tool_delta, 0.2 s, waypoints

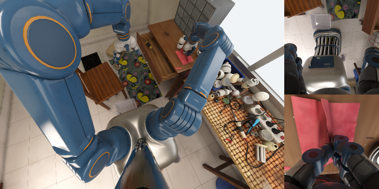R 386 633 631, 9 99 6, 93 -10 36, 0, tips 0 -4 116, 17 8 120, -17 8 120. L -84 425 403, 0 100 0, 93 0 36, 115, tips 0 72 116, 15 -71 117, -15 -71 117. Camera 812, 0 93 36, 100 0 0

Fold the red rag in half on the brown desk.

R498515505499507501500t500506496i498495497m501495497 L500500500
